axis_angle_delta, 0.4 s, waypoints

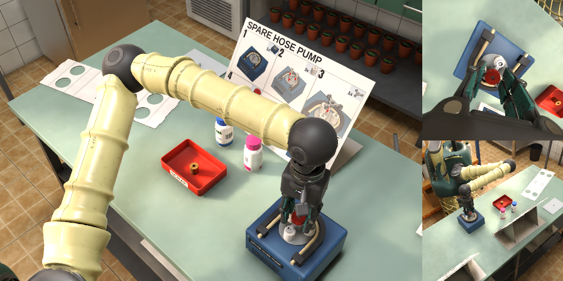R 157 -723 152, 0 0 -100, 65 76 0, 38. Camera -319 -485 956, 67 -9 -74, -19 -98 -5

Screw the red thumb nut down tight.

position: 0.0 0.0 0.2; rotation: -0.05 -0.23 -0.97 0.3; gripper: 4.5
